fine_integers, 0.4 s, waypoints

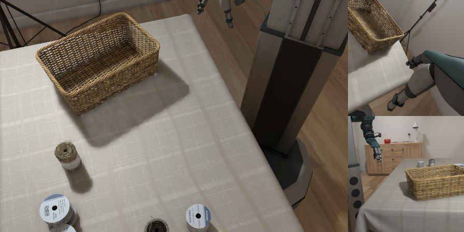R 32 -269 955, 1 -1 -100, -17 -98 0, 96, tips 15 -12 123, 21 106 124, 4 106 125. Camera 878 31 1648, -52 -27 -81, -47 88 0
3183,-26916,95461,31252,-2727,175,9600,1502,-1190,12311,2121,10562,12425,404,10616,12531

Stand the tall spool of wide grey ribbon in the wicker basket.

18908,-24454,93981,30485,4081,2082,9600,1501,-1189,12312,2123,10560,12426,403,10614,12531
